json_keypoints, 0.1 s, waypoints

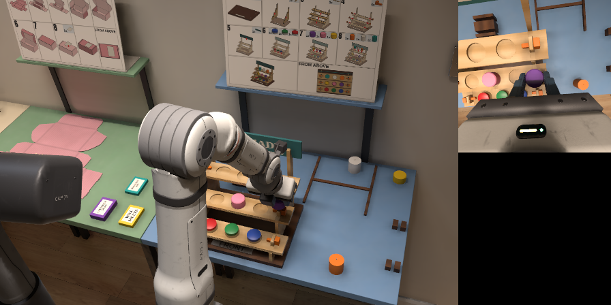R 436 -208 166, 37 -18 -91, -43 -90 0, 37. Base. Camera -417 -141 1090, 75 4 -66, -4 -99 -11
{"arm": {"points": [392.0, -187.0, 275.3, 448.6, -182.8, 165.8, 424.4, -234.0, 166.0]}, "base": [0.0, 0.0, 0.000]}

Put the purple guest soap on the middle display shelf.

{"arm": {"points": [409.2, -150.4, 264.9, 457.2, -169.7, 156.1, 445.2, -187.4, 156.0]}, "base": [0.9, 0.0, 0.000]}
